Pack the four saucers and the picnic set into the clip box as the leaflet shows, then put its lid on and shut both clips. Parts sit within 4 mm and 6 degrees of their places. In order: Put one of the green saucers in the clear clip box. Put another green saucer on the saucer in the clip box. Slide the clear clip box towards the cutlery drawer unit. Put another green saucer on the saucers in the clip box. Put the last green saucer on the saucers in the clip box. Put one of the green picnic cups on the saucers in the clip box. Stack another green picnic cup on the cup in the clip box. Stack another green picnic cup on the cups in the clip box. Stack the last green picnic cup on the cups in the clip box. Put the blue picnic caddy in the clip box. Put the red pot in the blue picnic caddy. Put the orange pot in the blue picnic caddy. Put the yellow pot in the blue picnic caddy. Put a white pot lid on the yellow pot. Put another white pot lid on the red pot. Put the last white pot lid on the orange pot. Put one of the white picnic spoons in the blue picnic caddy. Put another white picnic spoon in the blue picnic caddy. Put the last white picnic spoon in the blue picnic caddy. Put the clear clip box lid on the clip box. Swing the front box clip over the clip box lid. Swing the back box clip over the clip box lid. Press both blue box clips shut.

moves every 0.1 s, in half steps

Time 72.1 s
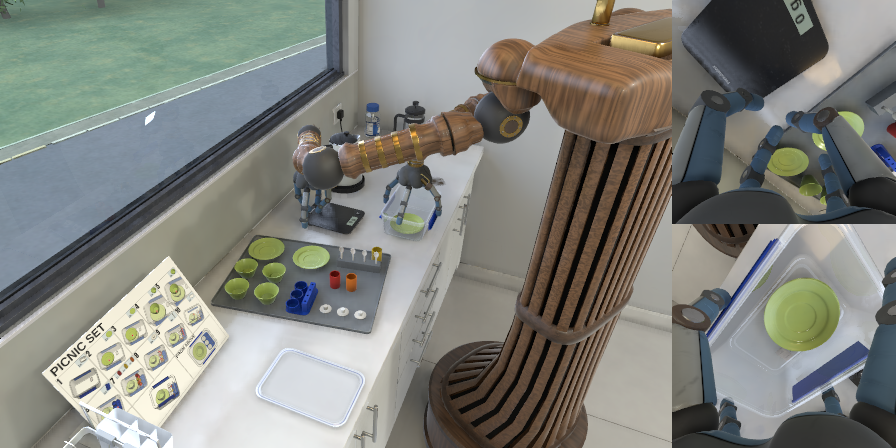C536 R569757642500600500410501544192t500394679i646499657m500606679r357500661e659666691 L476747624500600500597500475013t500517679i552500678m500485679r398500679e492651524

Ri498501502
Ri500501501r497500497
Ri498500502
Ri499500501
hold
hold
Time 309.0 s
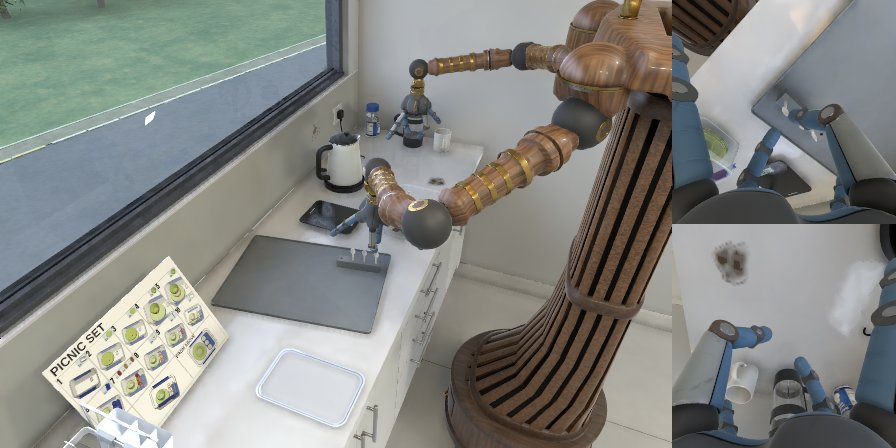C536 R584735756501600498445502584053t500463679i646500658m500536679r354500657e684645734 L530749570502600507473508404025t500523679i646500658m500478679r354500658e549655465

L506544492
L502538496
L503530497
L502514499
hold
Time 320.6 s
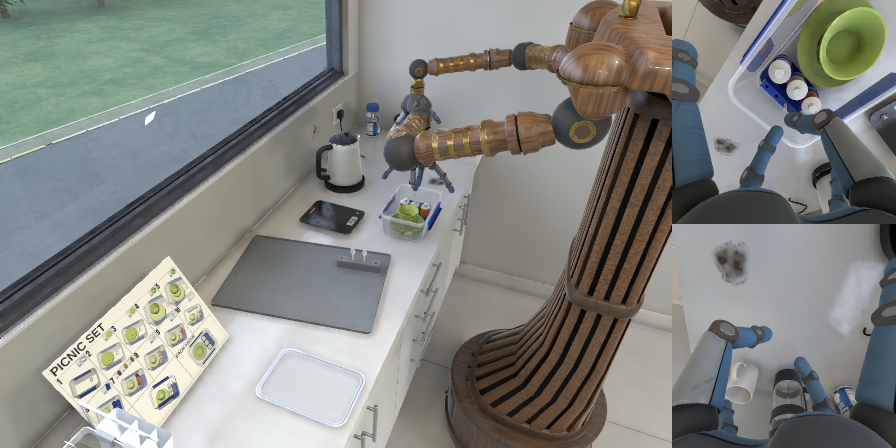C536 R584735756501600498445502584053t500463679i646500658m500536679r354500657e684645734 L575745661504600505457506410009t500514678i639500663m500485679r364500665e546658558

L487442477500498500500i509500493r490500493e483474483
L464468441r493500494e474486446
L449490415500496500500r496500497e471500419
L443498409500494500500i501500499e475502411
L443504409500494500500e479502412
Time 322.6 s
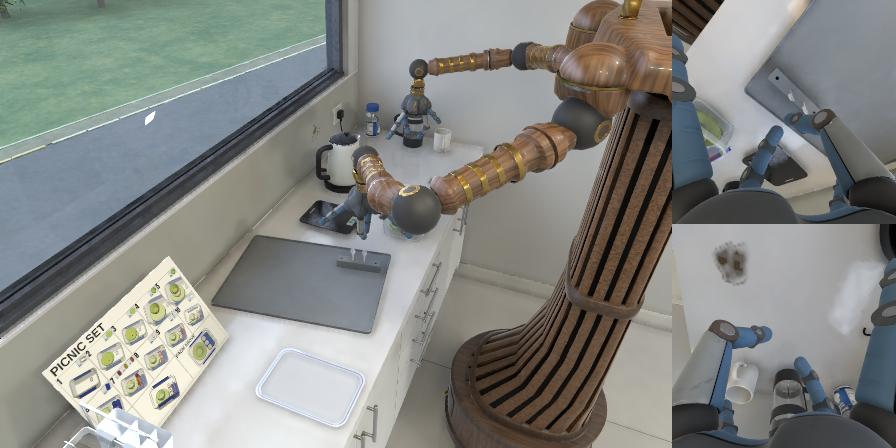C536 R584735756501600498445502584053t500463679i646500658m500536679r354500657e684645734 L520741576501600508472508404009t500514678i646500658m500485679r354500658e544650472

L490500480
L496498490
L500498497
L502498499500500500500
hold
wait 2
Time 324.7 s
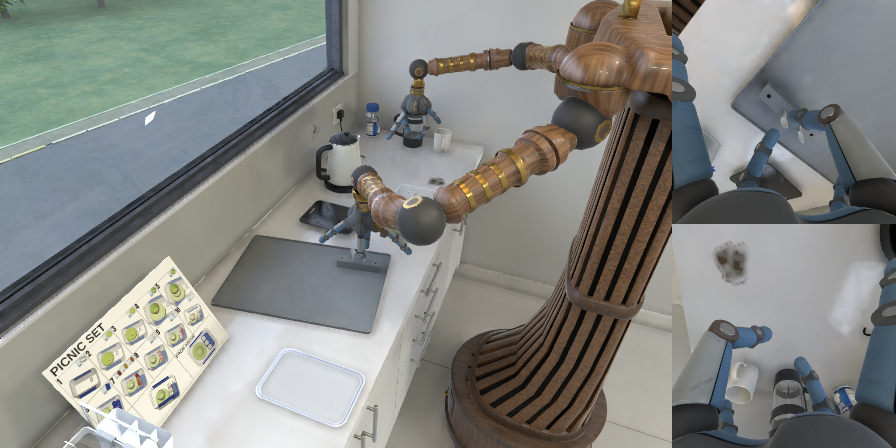C536 R584735756501600498445502584053t500463679i646500658m500536679r354500657e684645734 L521756572502600507476507403026t500523679i646500658m500477679r354500658e547656471

L502514499
hold
L503498497
hold
Lt500496499m500502500
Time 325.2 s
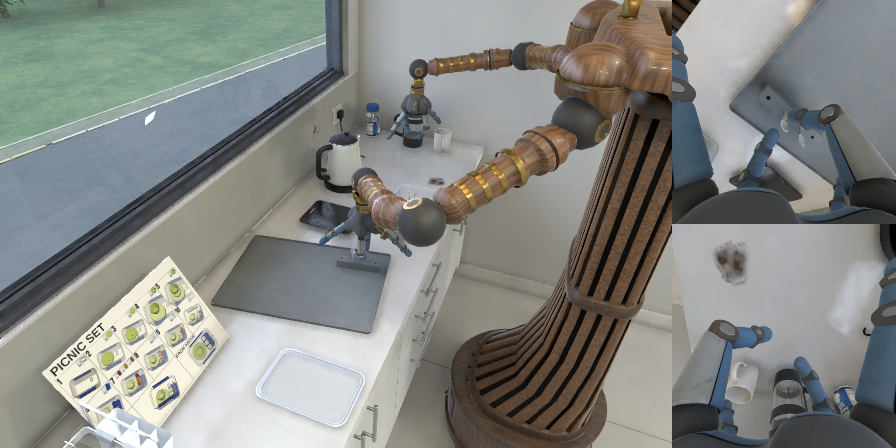C536 R584735756501600498445502584053t500463679i646500658m500536679r354500657e684645734 L521757572502600507476507403026t500523679i646500658m500477679r354500658e547657471

Lt500494499m500504500
Lt500495500m500504500
Lt500496500m500505500
Lt500496500m500505500
Lt500495500m500505500
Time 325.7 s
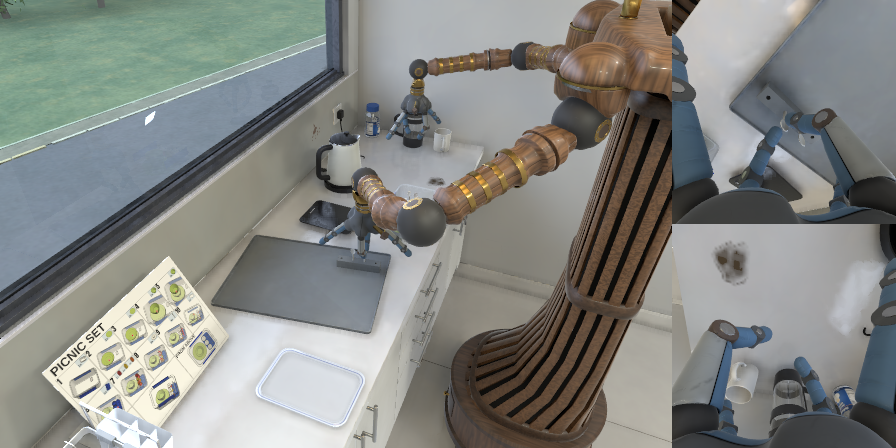C536 R584735756501600498445502584053t500463679i646500658m500536679r354500657e684645734 L521757572502600507476507403011t500515679i646500658m500484679r354500658e547657471

Lt500495500m500505500
Lt500495500m500505500
Lt500495500m500505500
Lt500495500m500506500
Lt500499499m500503498
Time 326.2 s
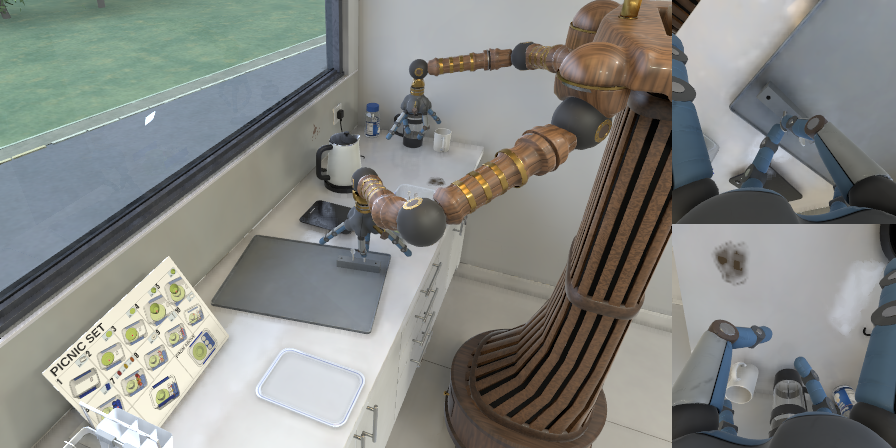C536 R584735756501600498445502584053t500463679i646500658m500536679r354500657e684645734 L521757572502600507476507403001t500508680i646500658m500488681r354500658e547657471

L502488499t500496496i497500503m500509494r502500502
L502478499t500492494i492500506m500514490r507500506
L500472497t500490494m500515491r508500506
L500470497i492500506m500514492r508500507
L499474498i492500506r508500506
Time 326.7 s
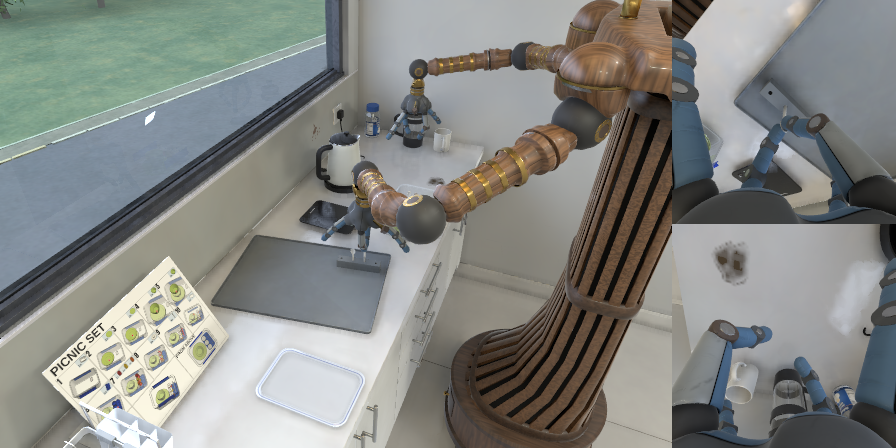C536 R584735756501600498445502584053t500463679i646500658m500536679r354500657e684645734 L521751573501600507476507403000t500508678i637500665m500490678r362500665e547655470

L500480497i492500505r508500506
L502490499i492500505r508500506
L502496499i492500505r508500505
Li492500505r505500503
Li491500505r502500501
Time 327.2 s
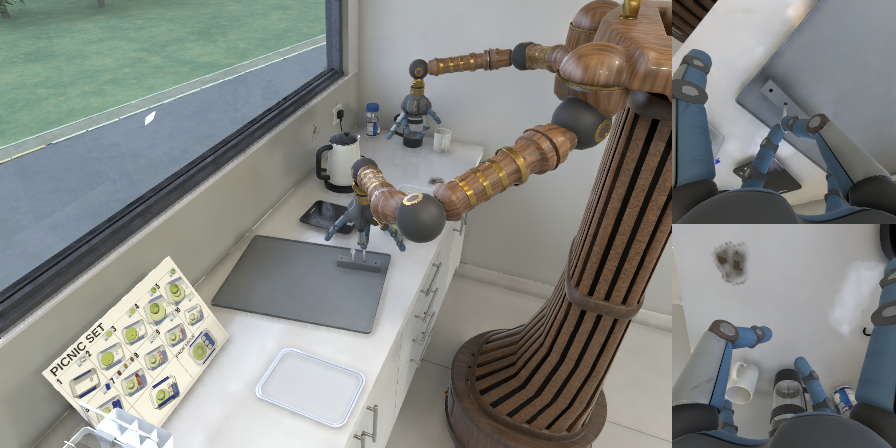C536 R584735756501600498445502584053t500463679i646500658m500536679r354500657e684645734 L521749573502600507476507403000t500508678i624500673m500490679r374500673e546654470

L503496497i491500504r503500501
L503480497
L503460500i496500502r504500502
L509436511r506500503e485466508
L518422524500502500500e479458516
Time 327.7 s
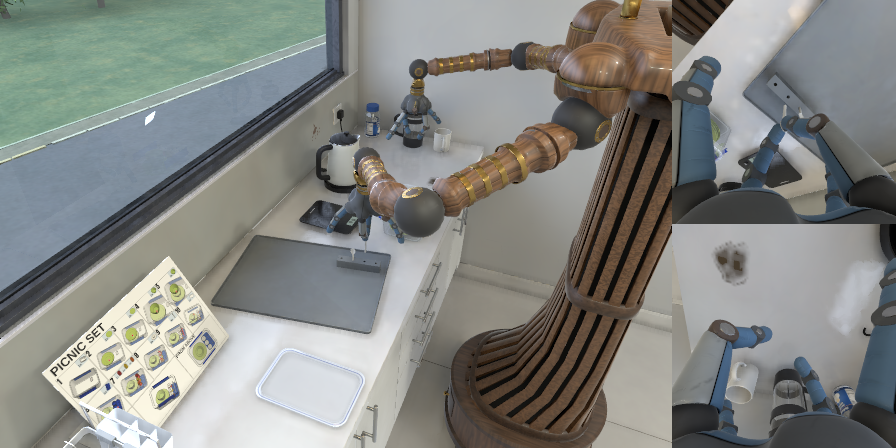C536 R584735756501600498445502584053t500463679i646500658m500536679r354500657e684645734 L522739574501600507476507403000t500508678i616500677m500490679r380500675e545650469

L534426545499504498500e475468535
L548442564499506498500r503500501e471478555
L557462577500506500500e470488572
L561480582500506500500
L561490582500506500500
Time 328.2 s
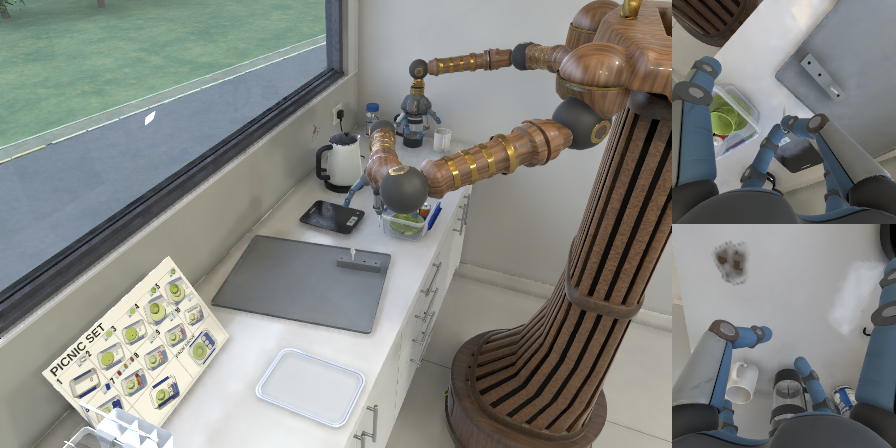C536 R584735756501600498445502584053t500463679i646500658m500536679r354500657e684645734 L536727594502600506471506405000t500508678i616500677m500490679r384500677e538644483

L561494582500506500500
L561496582500506500500e483506595
L561498582500506500500e487506597
L560500583500508500500e492510600
L560500583e497510599
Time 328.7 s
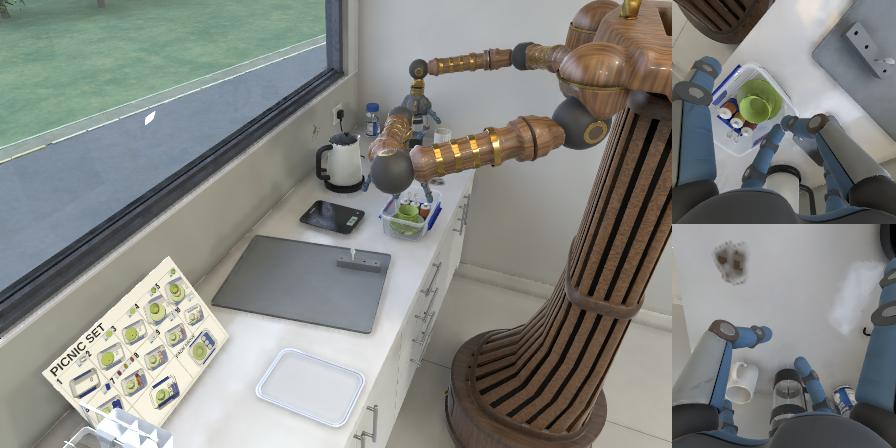C536 R584735756501600498445502584053t500463679i646500658m500536679r354500657e684645734 L552727617502600505465505406000t500508678i616500677m500490679r384500677e534646509

L561500582500506500500e501506598
L563498581500506500500e506506601
L563498581501506502500e512508601
L561500582501506502500e516508600
L561502582502508499500e521504599
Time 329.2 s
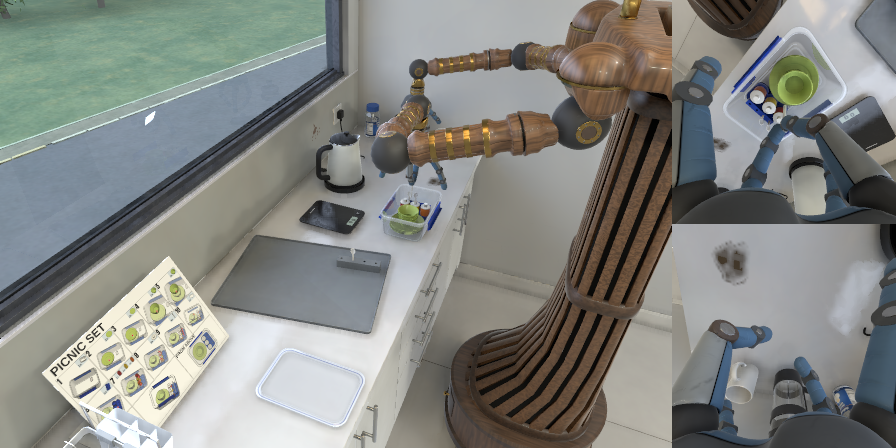C536 R584735756501600498445502584053t500463679i646500658m500536679r354500657e684645734 L569727640502600503460504408000t500508678i616500677m500490679r384500677e536647536

L561504582502506499500
L555506574501506502500
L546506561
L533504540503504500500
L520504523
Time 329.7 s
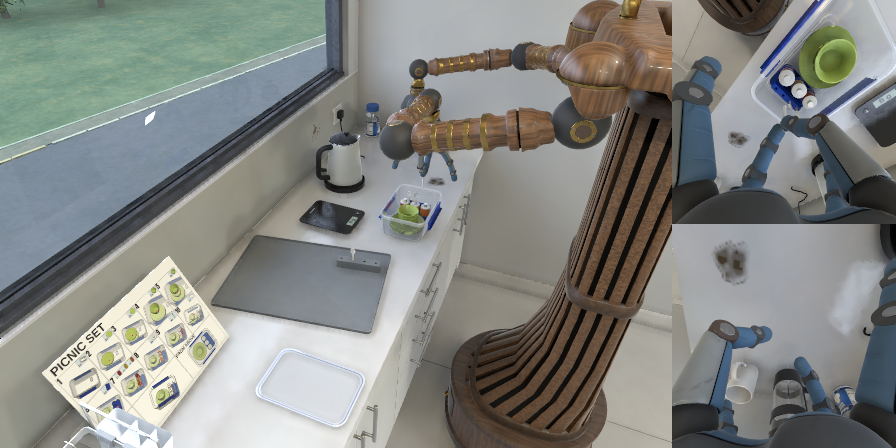C536 R584735757501600498445502584053t500463679i646500658m500536679r354500657e684645734 L581729658502600503456504410000t500508678i616500677m500490679r384500677e543649557

L507502508
L503500500
hold
hold
hold
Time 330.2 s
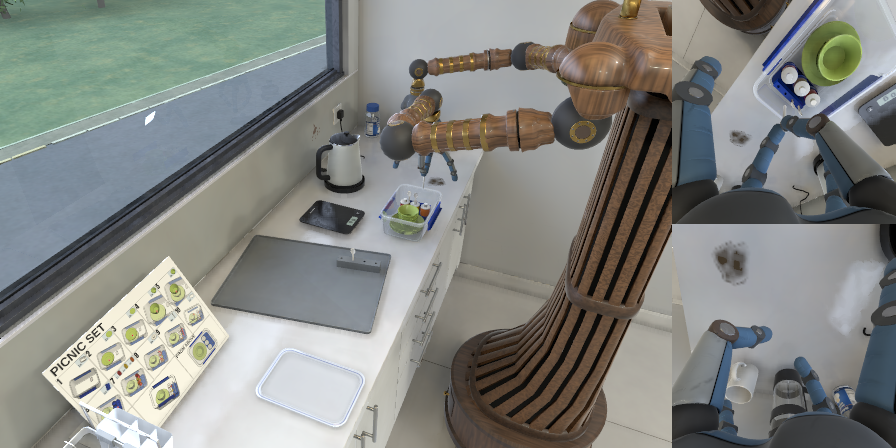C536 R584735756501600498445502584053t500463679i646500658m500536679r354500657e684645734 L581730659502600504456504410000t500508678i616500677m500490679r384500677e543650558

L502518499e504502507
L502540499498500501500
L500558497
L500566497
L502554496
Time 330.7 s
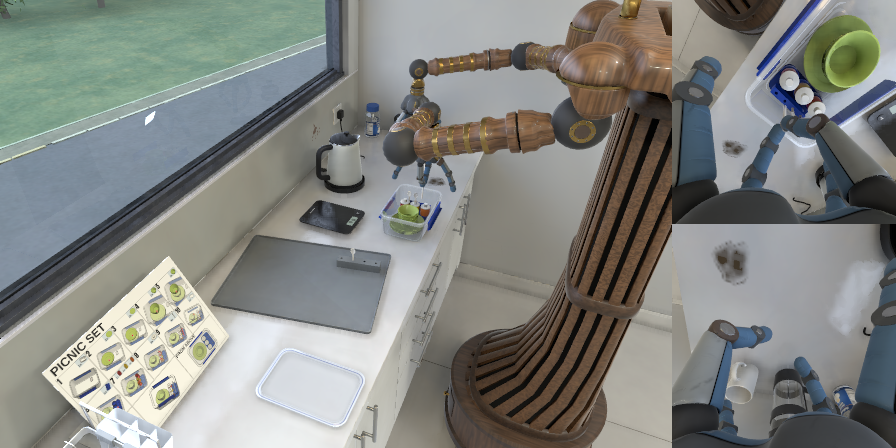C536 R584735756501600498445502584053t500463679i646500658m500536679r354500657e684645734 L581743659502600502456503410000t500508678i616500677m500490679r384500677e546655559

L502532496
L503514497
hold
hold
L500498497
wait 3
L502500496
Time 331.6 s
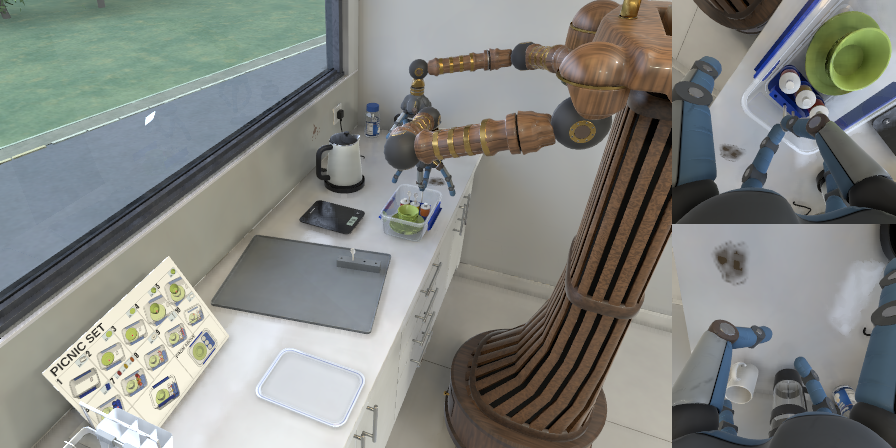C536 R584735756501600498445502584053t500463679i646500658m500536679r354500657e684645734 L581746659502600503456503410000t500508678i616500677m500490679r384500677e547658559

L500502497503500500500
L500504497504500499500
L499506496503500497500
L499508496e500502497
L500508497e501500502
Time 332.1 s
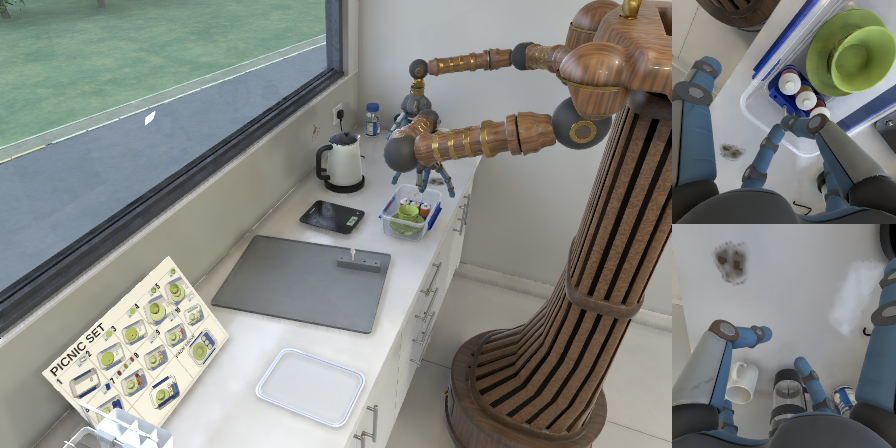C536 R584735756501600498445502584053t500463679i646500658m500536679r354500657e684645734 L581748659503600505456506410000t500508678i616500677m500490679r384500677e546659557

L502508496
L502510496
L500510497
L502510499
L503508497
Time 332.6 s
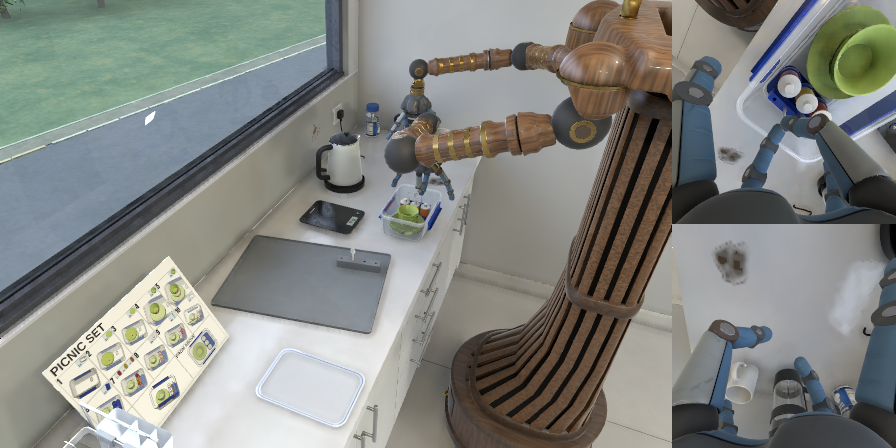C536 R584735756501600498445502584053t500463679i646500658m500536679r354500657e684645734 L581751659503600505456506410000t500508678i616500677m500490679r384500677e547660558

L502506496
L500502497
hold
hold
Lt500493496m500511494r501500500
Lt500498499m500504498r501500500
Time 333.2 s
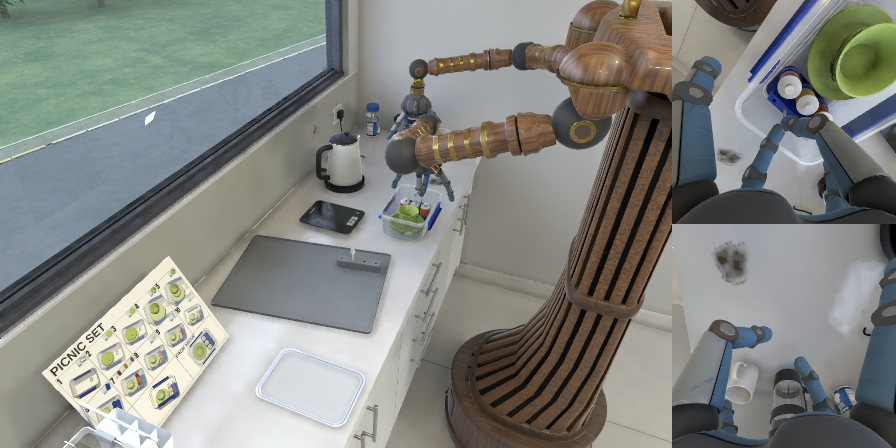C536 R584735756501600498445502584053t500463679i646500658m500536679r354500657e684645734 L581752659503600505456506410000t500508678i616500677m500490679r384500677e547661558

Lt500501500m500499500r499500500
Lt500501500m500499500r499500500
Lt500502499m500498499
Lt500502499m500498499
Lt500503500m500497500
Li506500497m500498500r495500497
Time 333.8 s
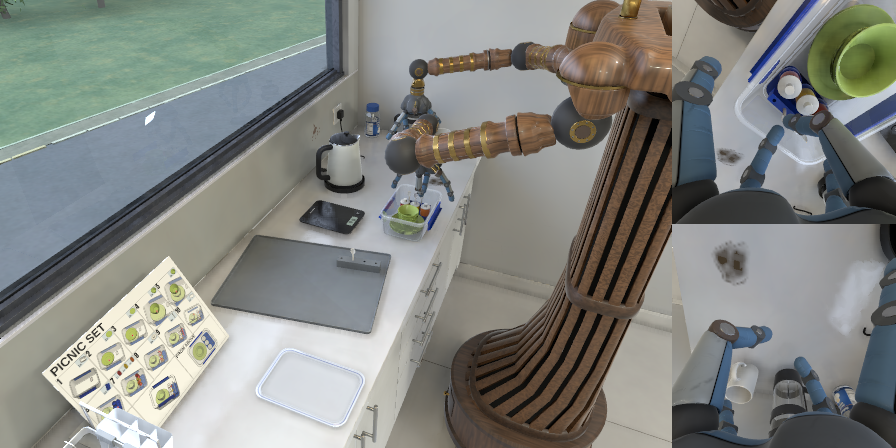C536 R584735756501600498445502584053t500463679i646500658m500536679r354500657e684645734 L581752659503600505456506410006t500512678i616500677m500487678r383500677e547661558

L502496496t500502501i516500491r483500491
L502480496i520500488r483500490
L500460497i520500487m500500501r484500489
L498440494t500501500i515500489r486500490e487470498
L490434485500498500500r489500491e482464489
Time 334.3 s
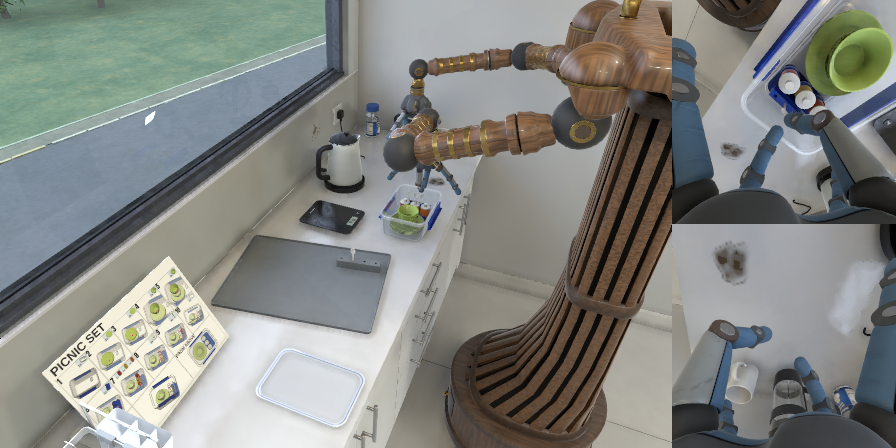C536 R584735756501600498445502584053t500463679i646500658m500536679r354500657e684645734 L580744658503600505456506410009t500514679i640500662m500485679r362500664e545657557

L467454457501496502500i506500495r493500494e476476460
L444482430501496502500r498500498e471490427
L430498415501494502500r495500496e472498410
L429502413501494502500r495500496e477498411
L430504415500494503500r496500496e483498417
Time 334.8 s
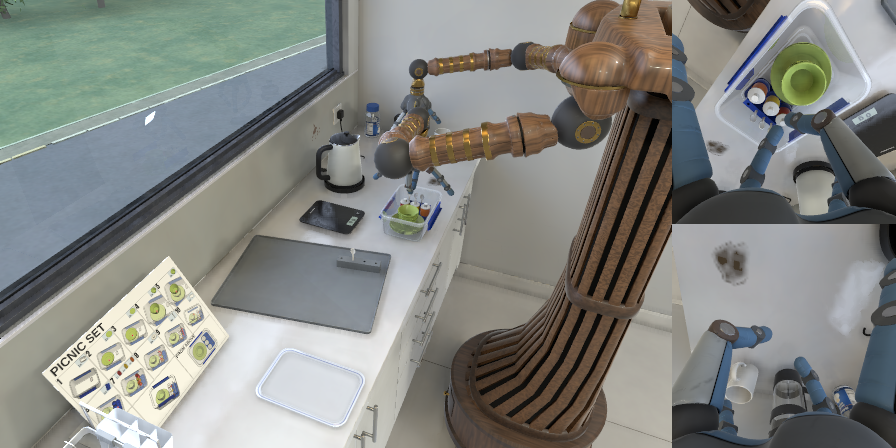C536 R584735756501600498445502584053t500463679i646500658m500536679r354500657e684645734 L566739641501600507460507409009t500514679i645500658m500486679r355500659e538653536

L430504418498494501500e485494417
L431502419498494501500r498500498e490494416
L431500419500494503500r496500496e493492416
L430502418500494503500e497492418
L429502416501494502500e501492419
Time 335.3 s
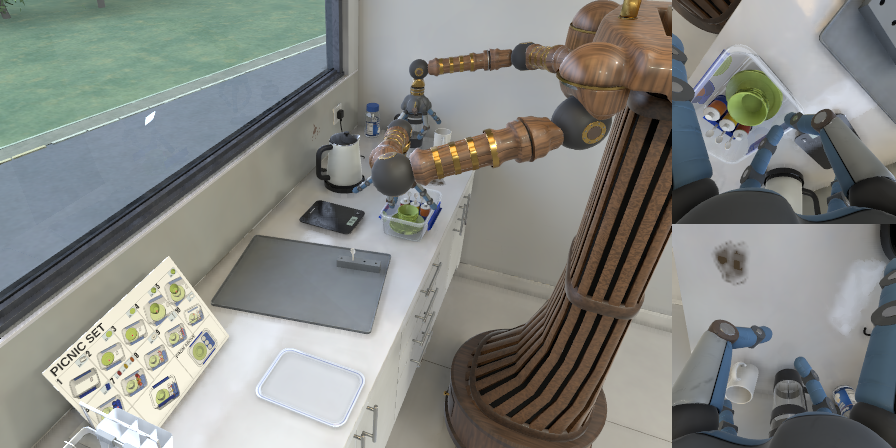C536 R584735756501600498445502584053t500463679i646500658m500536679r354500657e684645734 L546740619498600508465506407009t500514679i645500658m500486679r357500660e535651512

L430500418501492502500e504490419
L430502418500492503500e506490425
L430502418500494503500e509488428
L430502418500494503500
L430502418503494503500
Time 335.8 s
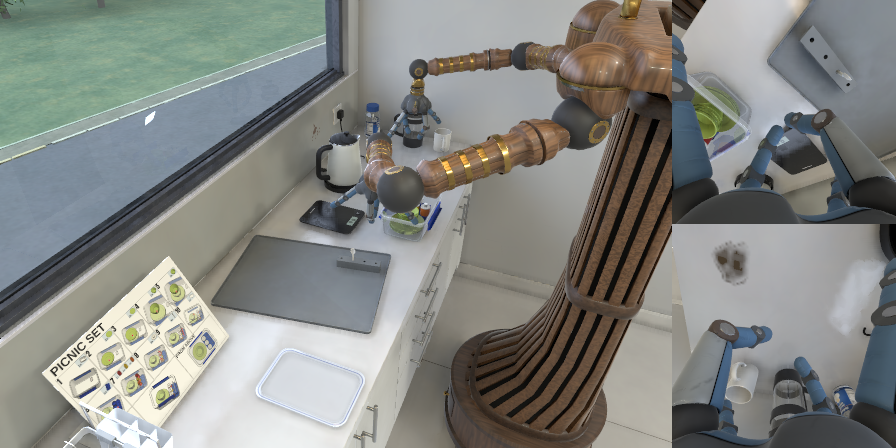C536 R584735756501600498445502584053t500463679i646500658m500536679r354500657e684645734 L529741599496600508470507405009t500514679i645500658m500486679r357500660e538648489

L430502418503494503500
L435502424500494503500e513490451
L445502434500494503500e509488465
L462502454
L479500473
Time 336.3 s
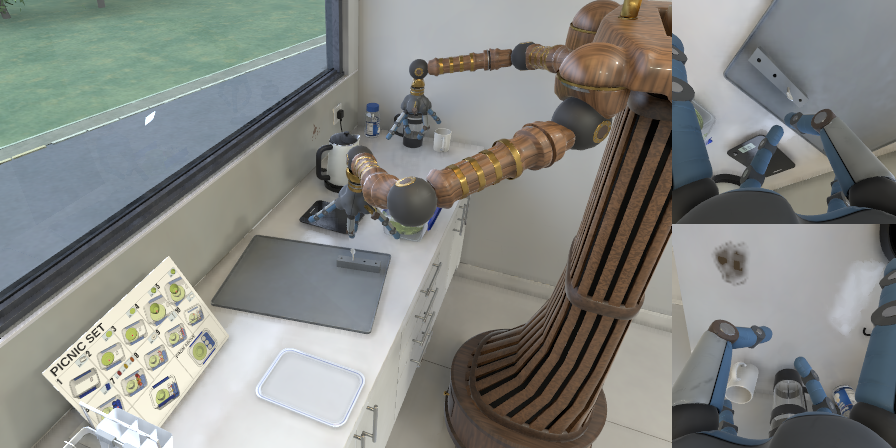C536 R584735756501600498445502584053t500463679i646500658m500536679r354500657e684645734 L511742579494599509475508403009t500514679i645500658m500486679r357500660e542646474

L492500488
L498500494
hold
hold
L503498497
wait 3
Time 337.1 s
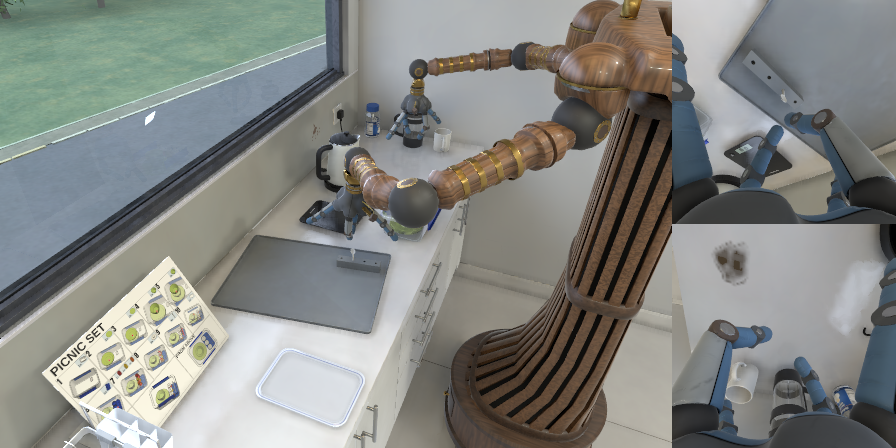C536 R584735756501600498445502584053t500463679i646500658m500536679r354500657e684645734 L509742578493599509475507403009t500514679i645500658m500486679r357500660e542646473

L503510495t500505500m500494499
L508520491t500508500m500492499
L509530486m500492500
L509536486
L508542488
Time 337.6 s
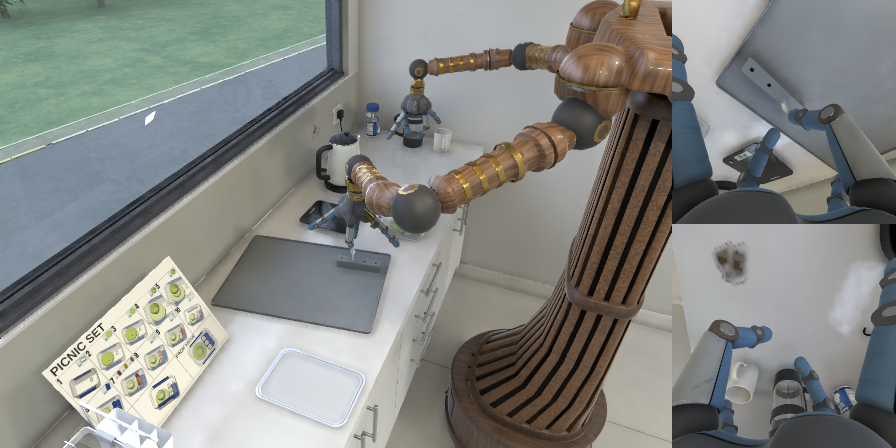C536 R584735756501600498445502584053t500463679i646500658m500536679r354500657e684645734 L511748576494599509475507403025t500522679i646500658m500478679r357500660e544650472

L506544492e505524506
L503538495e502518509
L502528496e501514510
L503516497
L502504499501500502500
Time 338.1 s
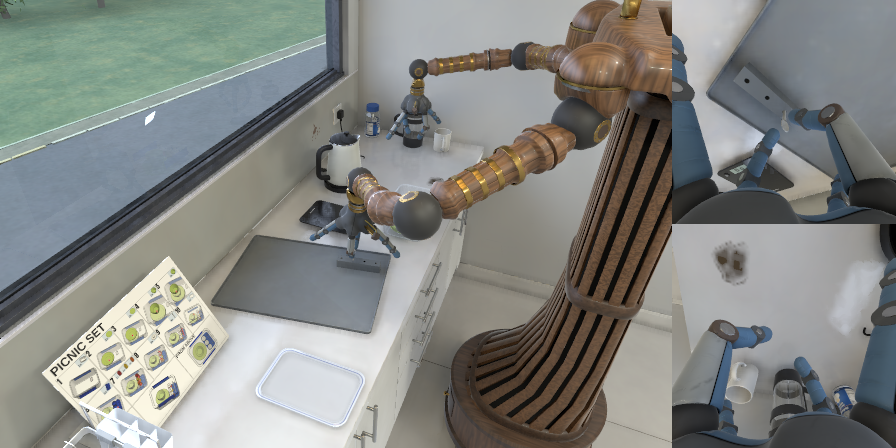C536 R584735756501600498445502584053t500463679i646500658m500536679r354500657e684645734 L512757575494599509475507403025t500522679i646500658m500477679r357500660e545655473

hold
hold
Lt500498500m500503500r497500497
Lt500496500m500505500
Lt500496500
